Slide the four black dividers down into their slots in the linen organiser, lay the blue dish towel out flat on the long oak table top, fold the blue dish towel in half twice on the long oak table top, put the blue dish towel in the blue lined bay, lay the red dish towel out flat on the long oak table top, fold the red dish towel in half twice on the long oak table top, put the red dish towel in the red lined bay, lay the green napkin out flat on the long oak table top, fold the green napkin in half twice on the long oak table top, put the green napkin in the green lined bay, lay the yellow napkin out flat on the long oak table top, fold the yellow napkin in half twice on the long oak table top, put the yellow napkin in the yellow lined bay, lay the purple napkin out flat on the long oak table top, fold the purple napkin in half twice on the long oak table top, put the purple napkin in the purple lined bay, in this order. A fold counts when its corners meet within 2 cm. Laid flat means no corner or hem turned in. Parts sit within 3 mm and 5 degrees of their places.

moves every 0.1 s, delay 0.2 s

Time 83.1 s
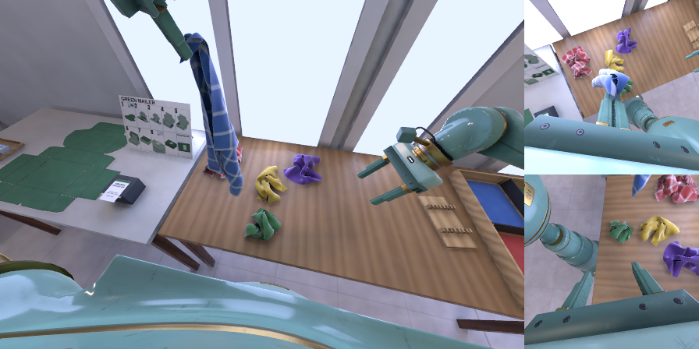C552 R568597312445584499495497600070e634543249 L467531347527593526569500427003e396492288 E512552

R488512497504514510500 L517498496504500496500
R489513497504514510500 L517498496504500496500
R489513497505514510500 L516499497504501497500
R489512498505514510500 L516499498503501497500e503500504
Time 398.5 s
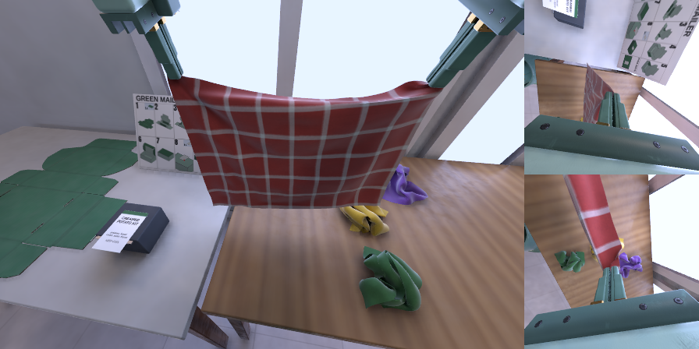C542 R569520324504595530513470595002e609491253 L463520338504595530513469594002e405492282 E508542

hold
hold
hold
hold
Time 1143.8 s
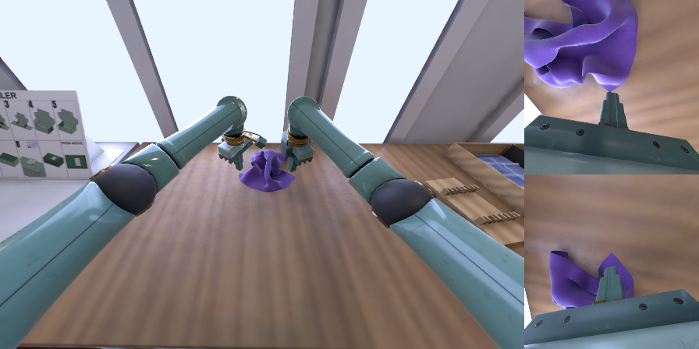C542 R528602368500599515542514410000e564562298 L482602370500599515442512419000e444555300 E500542

R501503501500498500500
L500500501
R500499499 L499499500501500500500
hold
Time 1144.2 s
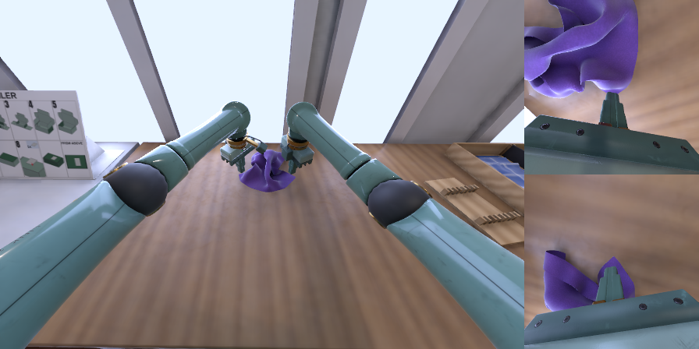C542 R529605369499599514547513413000e563563298 L483605371500599514436511424000e449554300 E500542

hold
R500501499 L500501500
R500503499 L501502500
R500505500 L501504500
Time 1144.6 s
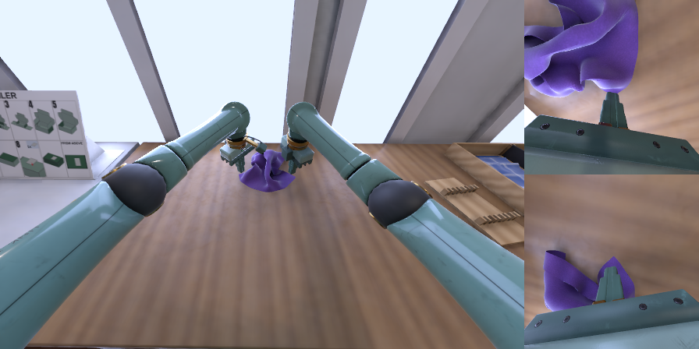C542 R529605369499599514547513413000e563563298 L483605372500599515436511424000e448555300 E500542

R500507500 L501506500
R500508500 L500508500
R500508500 L500508500
R500508500 L500507499
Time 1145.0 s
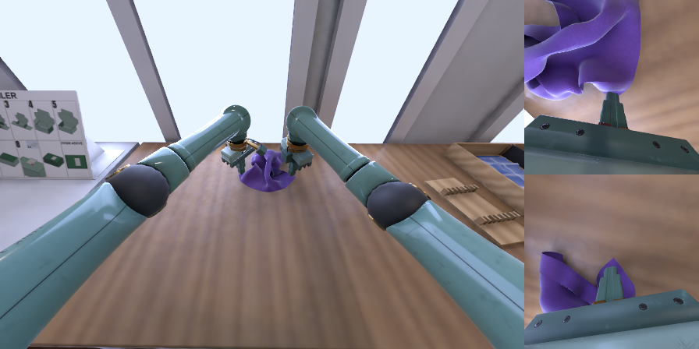C542 R529608369500599514547513412000e563564298 L483608372500599515436511424000e450555300 E500542

R500507500 L500506499
R499505500 L501505500
R499503499 L501503500
hold
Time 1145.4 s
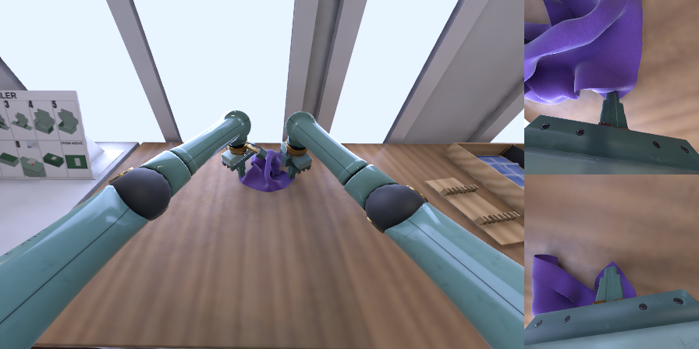C542 R529611369500599514547513412000e562565297 L483611372500599515436511424000e450557299 E500542

R500503500 L500503500
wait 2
R501503499499501500500 L499503498499498500500
R502503498499503500500 L498503496499495499500
R505503495499507500500 L497503493499491499500
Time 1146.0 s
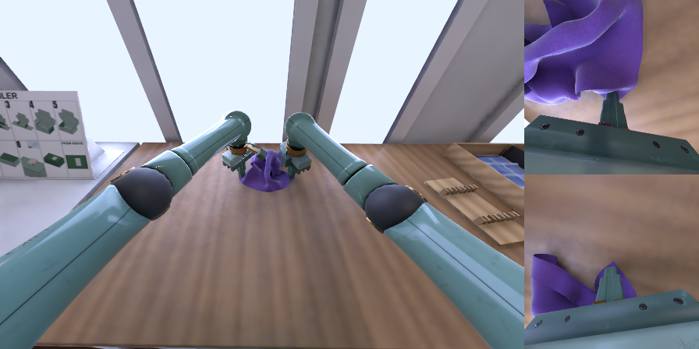C542 R529612369499599515547513412000e562565298 L483611372500599515436511424000e451556300 E500542

R507503492499509501500 L495503491499487499500
R508503491499510501500 L494503490499485498500
R508502491499511501500 L494503489499485498500
R508502490499511501500 L494503489499484498500
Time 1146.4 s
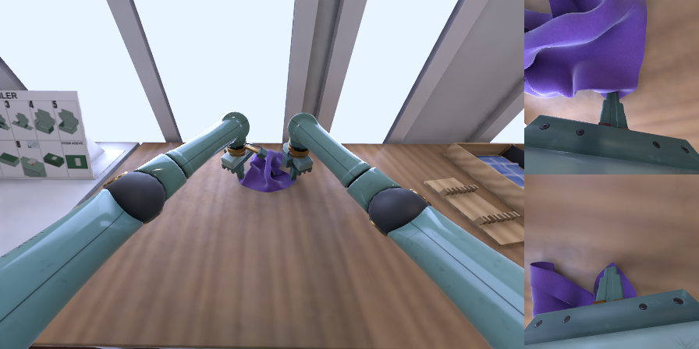C542 R530612367499599514537513408000e564567297 L482611369499599514448512415000e447559299 E500542

R508502490499511501500 L494503489498484498500
R508502490498511501500 L494503489498484498500
R507502490498511501500 L494503489498484498500
R507502490498511501500 L493503489498484499500
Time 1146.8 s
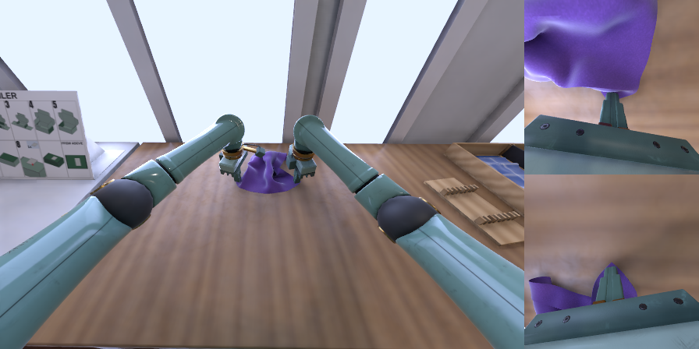C542 R533612363500599513521513403000e569570295 L480611365500599513470512405000e440562299 E500542

R506502489498512501500 L494503488498484499500
R505502488499512501500 L495503487499484499500
R505501487499512501500 L496503486498484499500
R505501487498513501500 L497503486498484499500
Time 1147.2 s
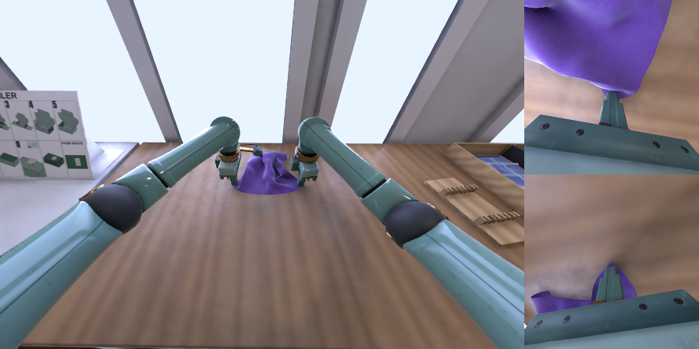C542 R536612359500599511504511401000e573572294 L477611361500599511494511401000e434565297 E500542

R505502488498513501500 L497503486498484499500
R504502487498512501500 L497503486498485499500
R504502487498512501500 L497504485498485499500
R504503487498511501500 L498504485498486499500
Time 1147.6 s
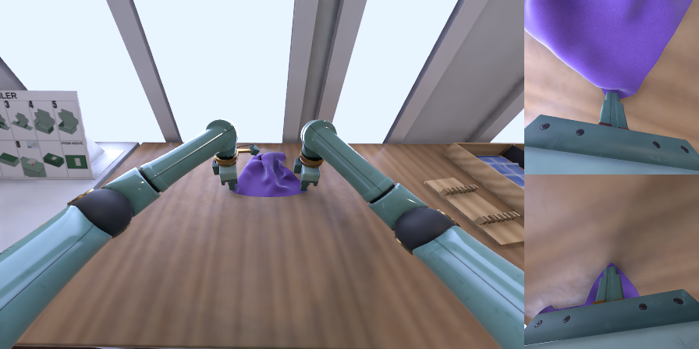C542 R538612354500600510485509402000e578575292 L476611355499600509518509402000e430566296 E500542

R503503486498509501500 L498504485498489499500
R502502486499506500500 L499504485498492499500
R502502486499504500500 L499504484499494500500
R501502486498503500500 L499504484499495500500
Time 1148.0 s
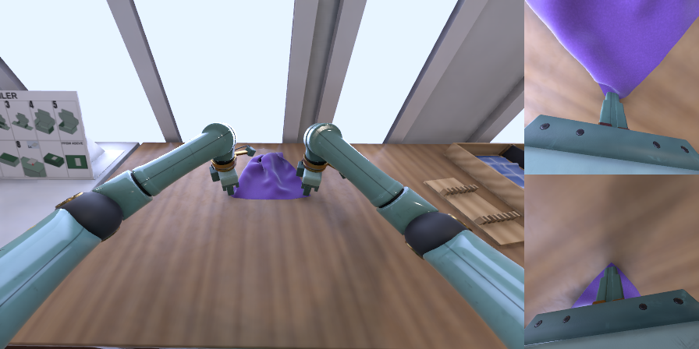C542 R539612348500600508471507405000e582576290 L475611349500600508535507407000e425567295 E500542

R500502486498503500500 L499504486498495500500
R500502490e504504496 L499503490498496500500
R500502494499501500500 L499503493
L499503496
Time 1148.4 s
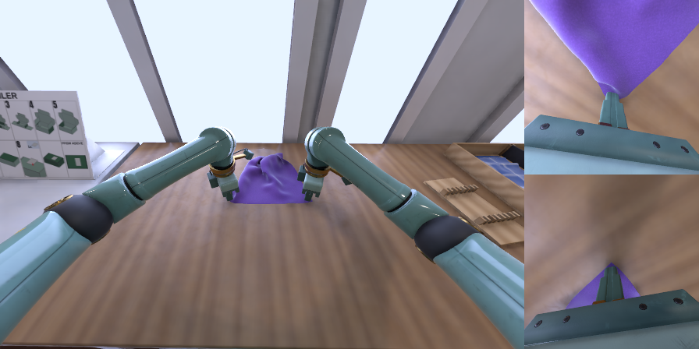C542 R539612343500600507467506406000e586576289 L475611344499600507542506410000e421567294 E500542

hold
hold
R500502496500501501500 L499503496499499500500
R500502492 L499503492499498500500
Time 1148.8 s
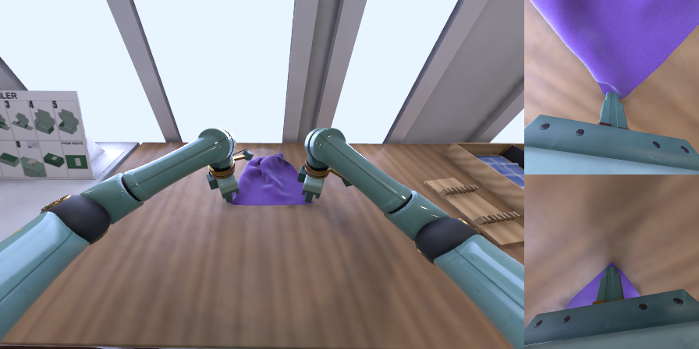C542 R539612342500600506466506406000e587577288 L475611343499600506543506410000e420567294 E500542

R500502486499501500500 L499503485499497500500
R500501480 L499503480499497500500
R500501476499501500500 L499503477499496500500
R500502475 L499503476499496500500
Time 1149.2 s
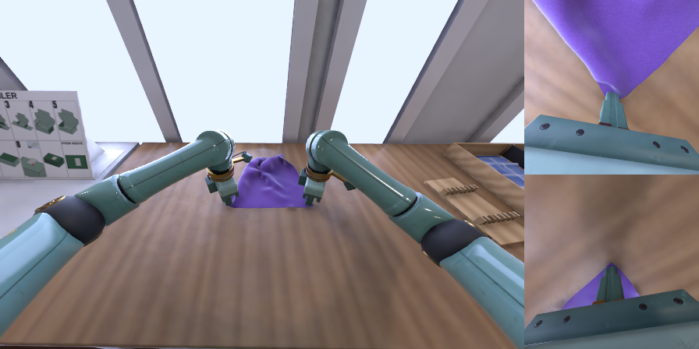C542 R539612338500600506465505407000e589577287 L475611338500600505546505412000e418567293 E500542

R500502475499501500500 L499503475499496500500
R501503475e511503492 L499503475499495500500
R501503475498501500500 L498503474498495500500
R500504475 L499503474498496500500
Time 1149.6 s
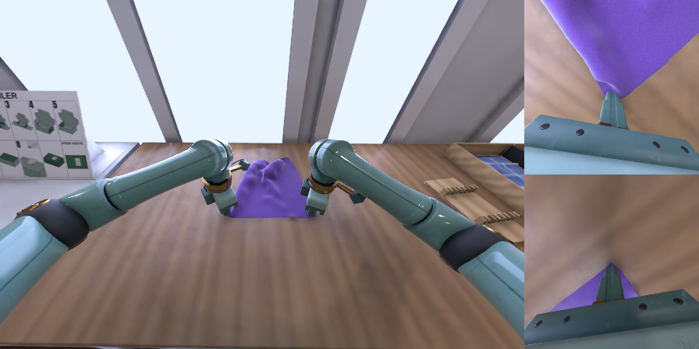C542 R539612327500600506463505407000e595576285 L475611329500600505552505415000e413567291 E500542

R500503475498501500500 L499503475
R500503475 L499503475498499500500
R500502475 L500504475498499500500
R499501475498500500500 L500504475498499501500
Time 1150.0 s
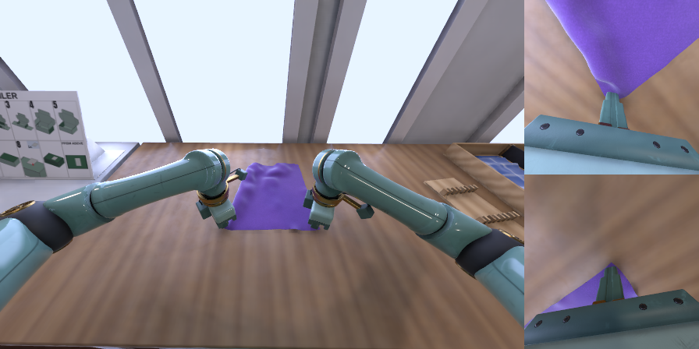C542 R539612317500600504462504408000e600576282 L474612318500600504556504417000e408566289 E500542

R500501476498501500500e507501495 L500504475498499501500
R500501476 L499504476498499500500
R500501477498500500500 L499504476498499500500
R500501479498500500500 L499504477498499500500
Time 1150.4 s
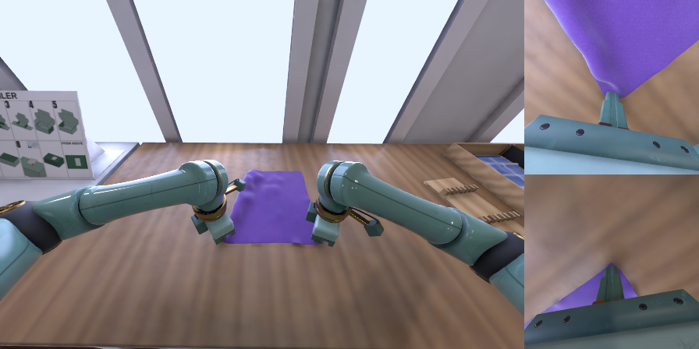C542 R539612307500600503461503408000e604575280 L474611308500600503557503418000e405565288 E500542

R500501484 L500504482498499501500
R500501490 L500504487
R500501495
L499504496499500500500
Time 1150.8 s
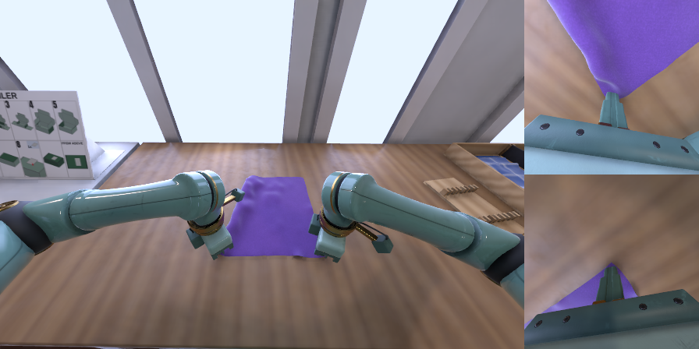C542 R539612299500600502461501408000e606574279 L474612300499600501559502419000e404564288 E500542

hold
hold
R502501498 L501504497
R504501496499501500500 L504504495
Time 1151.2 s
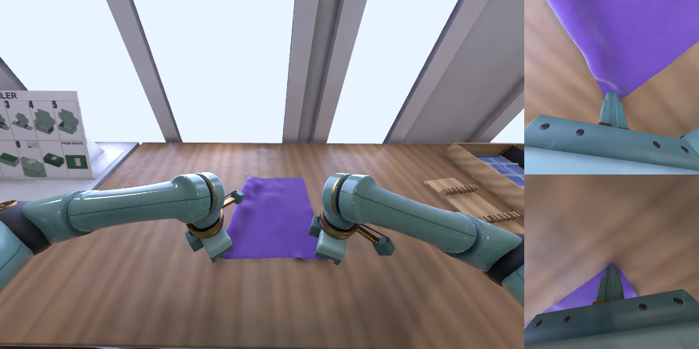C542 R539612298500600501461501408000e606574278 L474612299500600501559501419000e403564287 E500542

R507501494 L508503493498500500500
R511501493499500500500 L511503491
R513501491 L512503490
R513501490498500500500e511501489 L513504489498500500500e512506504
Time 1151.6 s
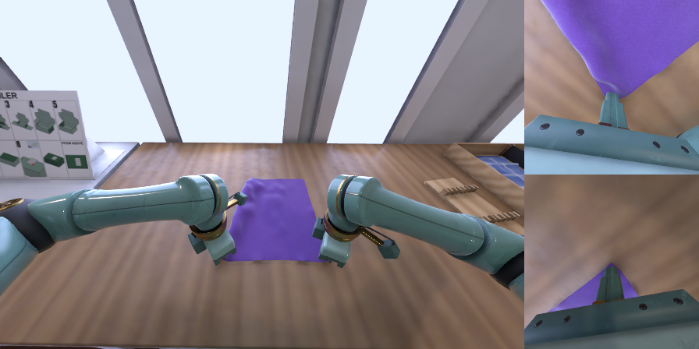C542 R541612296500600500460500408000e608574277 L477611298500600500559500419000e405564288 E500542

R514501490e511501488 L512504489e512506504
R514501490498500499500e512499488 L512503488498500500500e512504504
R514501490 L513503488
R514501490499500500500 L514503489498500500500
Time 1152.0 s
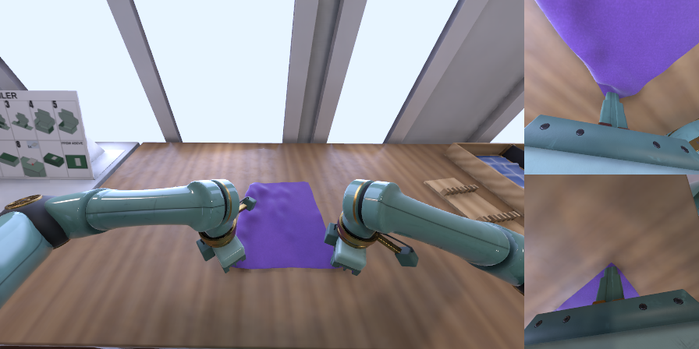C542 R547612292500600499460499408000e613574272 L482611294500600499559499419000e410564291 E500542

R514501490498500500500 L513503490
R514500491 L513503490498501500500
R513501491 L513503489497501500500
R513501491498500500500 L514503489
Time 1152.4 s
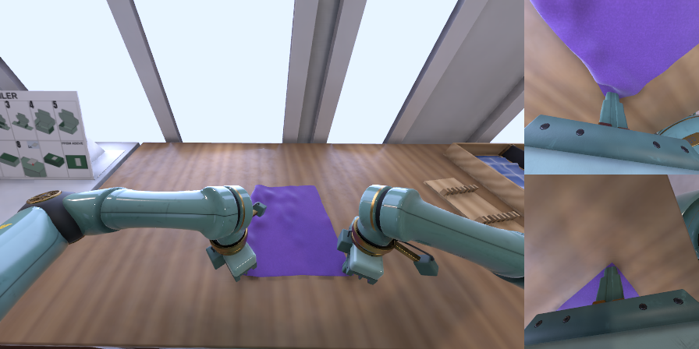C542 R553612288500600496460497408000e619572267 L487612290499600497559498419000e415564293 E500542

R513501491 L514504489498500500500
R512501491 L513504490498500500500
R509501493499500499500 L509504492
R506501496 L506504494
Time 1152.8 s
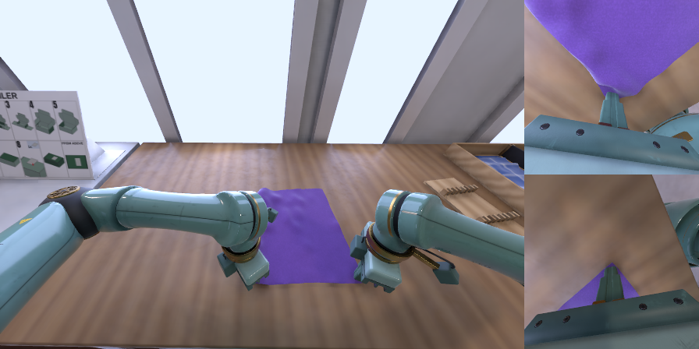C542 R558612285500600495460495408000e624570262 L493612286499600495558496419000e421564295 E500542

R503501498
hold
L500504498
hold
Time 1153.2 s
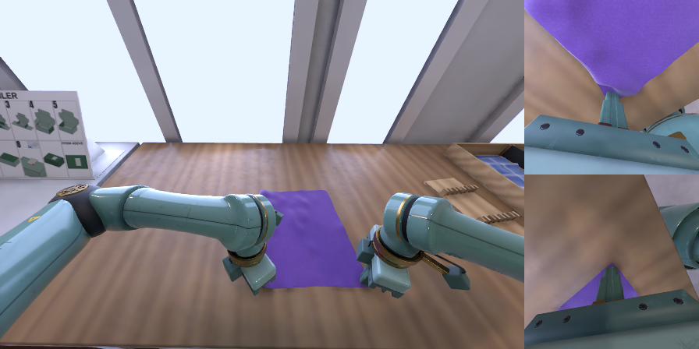C542 R560612283500600494461495408000e626569259 L495612284499600495559496419000e424564296 E500542

R501502500 L501504498
R504501498499500500500 L503503496498500500500
R507501496498500500500 L506503494
R513501493497500500500 L512503492497500500500e512507501
R518501490497500500500 L516503490496500500500e517507501
R520501489496500500500 L519503488496500500500e520506501
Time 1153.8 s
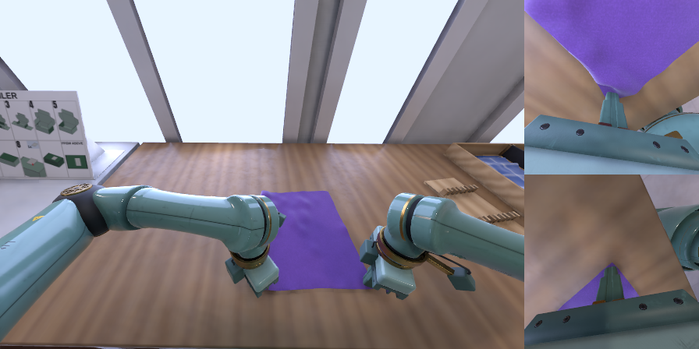C542 R562612282500600493461493408000e627568258 L497611283499600493559495419000e426564296 E500542

R521500488496500500500 L520503487496500500500
R520500487496500500500 L520503486495500500500
R520500487496500500500 L521504486495500500500
R520500488496500500500 L520504486495500500500
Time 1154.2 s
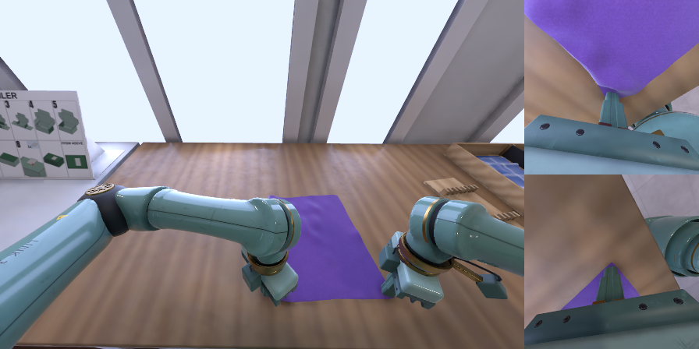C542 R571612277500599488460488409000e633563249 L505611278499599488559491420000e434565297 E500542

R520500488496500499500 L520504487496500500500
R519500489496500499500 L519504488496500499500
R518501490496500500500 L518503488496500499500e517510496
R514501492497500500500 L514504491496500500500
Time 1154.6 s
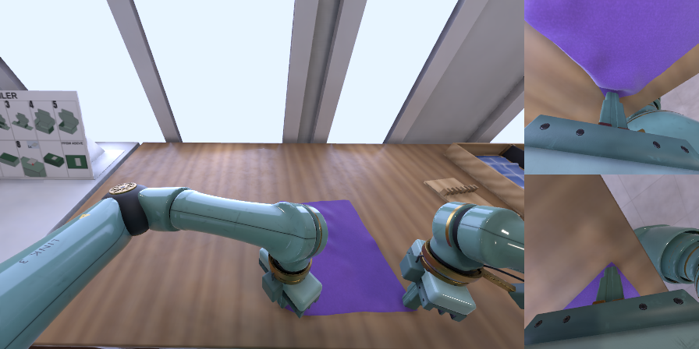C542 R579611272500598482461483410000e637556240 L514611273499598482559486420000e443565298 E500542

R509501495 L509504494
R504501498499500500500 L504504497
hold
hold
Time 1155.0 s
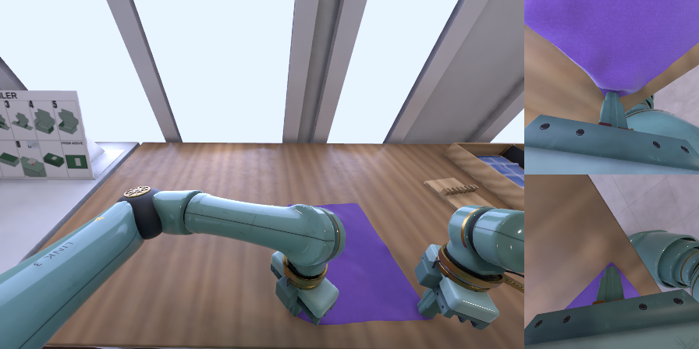C542 R584611269500598479461480410000e639549235 L519611270499598478559483421000e449566297 E500542

R500499500500500500540 L501502499500500500540
R500497500501500500540 L501500499500501500540
R500493501501499500540 L499496501501501500532
R499491502501499500511 L498494502501501499500
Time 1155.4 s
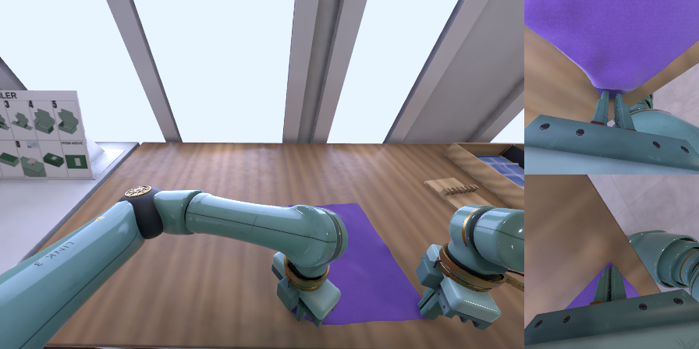C542 R584611269499598478461480410018e639549235 L519610269499598478558483421027e449566297 E500542

R498489503502499500500 L498490503501502499500
R497488504502499500500 L498488504502502500500
R492488513502498500500 L495489513502503500500
R486490524502497500500 L491491524502505500500e489494502
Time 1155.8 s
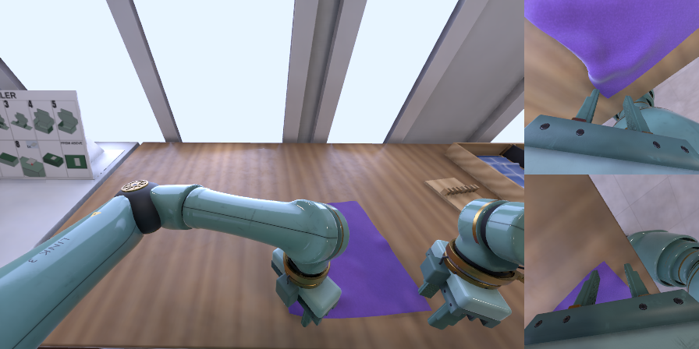C542 R584606270500598481462482409044e640547234 L519607270499598480556484419044e449563298 E500542

R481493533503496500500 L487493534503506500500e484497502
R478495537503495500500 L485495538503507499500e482498501
R477495539503495500500 L485495541503507499500e483498501
R476495540504496500500 L485495542503507500500e486498501
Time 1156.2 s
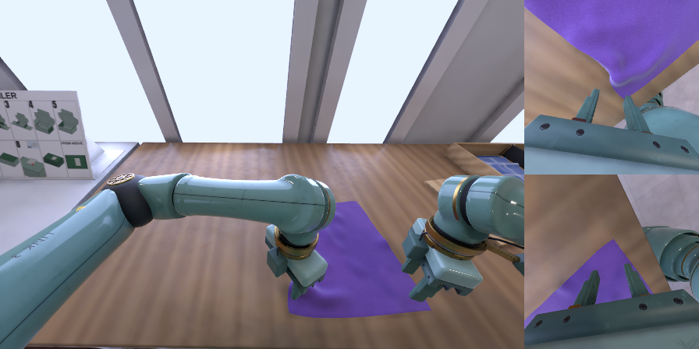C542 R577603281500599484467485407044e636556245 L514603282499599484550487414044e445560299 E500542

R476495539504496500500 L486495541504507500500e489498500
R477495538504495500500e477502535 L486495539504507500500e491499500
R476495538504495501500e476499533 L485495538504507500500
R475495538504496501500e476496531 L485496539504507500500
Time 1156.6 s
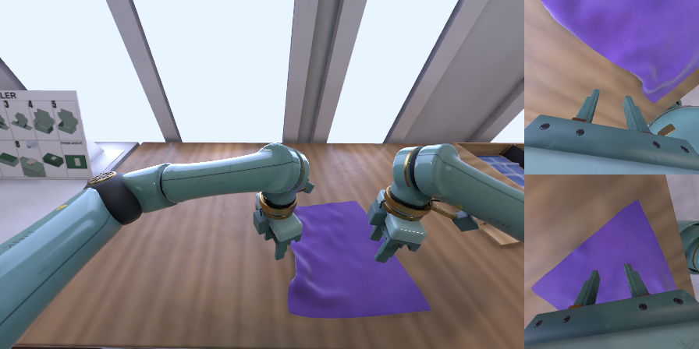C542 R567600298501599489473489404044e626563263 L508601300498599489540491409044e438559299 E500542

R476495539504496500500 L485496539504507500500
R476495540504495500500 L486495539503507500500
R475495540504495501500 L486495539503507499500
R476494539504496501500 L486496539504507499500
